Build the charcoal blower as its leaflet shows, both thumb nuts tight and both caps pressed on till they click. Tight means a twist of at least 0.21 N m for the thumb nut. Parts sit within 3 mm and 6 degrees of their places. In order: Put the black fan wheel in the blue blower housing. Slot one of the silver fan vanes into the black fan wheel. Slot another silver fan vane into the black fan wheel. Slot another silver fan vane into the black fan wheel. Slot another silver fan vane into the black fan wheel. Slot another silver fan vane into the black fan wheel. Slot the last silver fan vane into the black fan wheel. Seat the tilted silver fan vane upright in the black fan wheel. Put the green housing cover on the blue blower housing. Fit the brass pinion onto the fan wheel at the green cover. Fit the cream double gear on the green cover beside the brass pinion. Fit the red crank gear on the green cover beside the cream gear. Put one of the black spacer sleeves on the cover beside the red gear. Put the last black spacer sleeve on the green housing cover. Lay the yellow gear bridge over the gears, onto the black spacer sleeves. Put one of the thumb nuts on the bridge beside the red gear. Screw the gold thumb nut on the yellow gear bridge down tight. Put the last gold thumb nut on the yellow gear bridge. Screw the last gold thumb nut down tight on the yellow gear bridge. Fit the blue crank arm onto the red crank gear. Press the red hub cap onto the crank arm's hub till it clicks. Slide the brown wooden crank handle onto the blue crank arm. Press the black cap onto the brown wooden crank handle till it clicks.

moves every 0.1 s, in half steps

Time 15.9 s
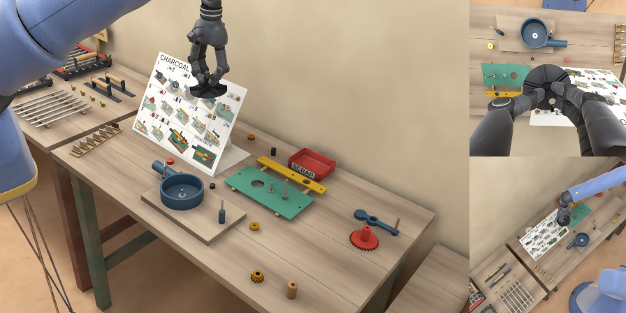C535 R486645551497600502425496567009t500484676i515515678m485516678e506516450

R478586449504494504500e540558464
R480586448505494506500e537560463
R481586447504494507500e537560463
R483584448504494504500e537566463
R484576455504494504500e541586459
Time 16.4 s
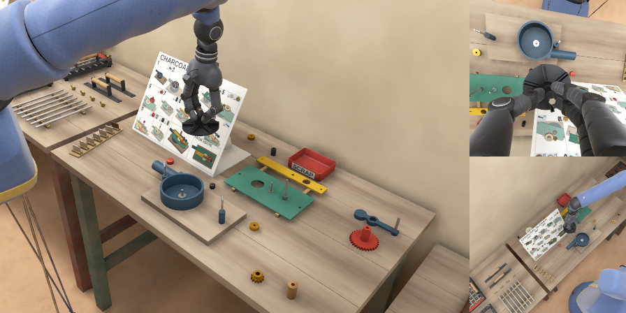C535 R482669538492600506422491562009t500484676i515515678m485516678e515530441

R485568460504494504500t500512494i500492497m500490496e539588459
R489550470e525562469
R490532480501498501500e512534481
R492516491
hold
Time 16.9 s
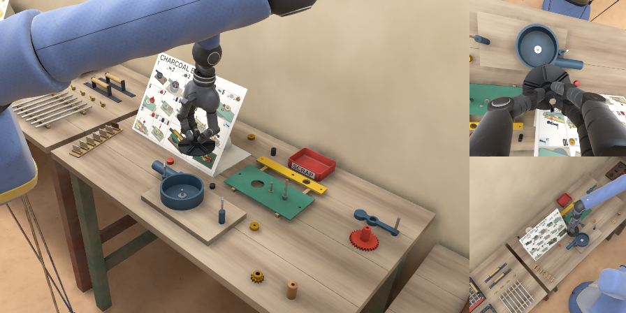C535 R480679532490599507421488560009t500484675i515515678m485517678e521544435

hold
hold
R495500491500494500500
R491502484500486500500
R487502477500478500500
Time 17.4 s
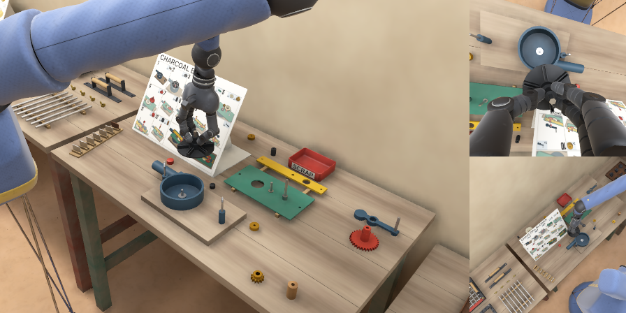C535 R479680530489599506417488554009t500484675i515515678m485517678e521544434

R484504471501472501500
R483506467501468501500e507522472
R483508464500466500500e511536471
R483508464499466501500e510530475
R483508464499466501500e504516480
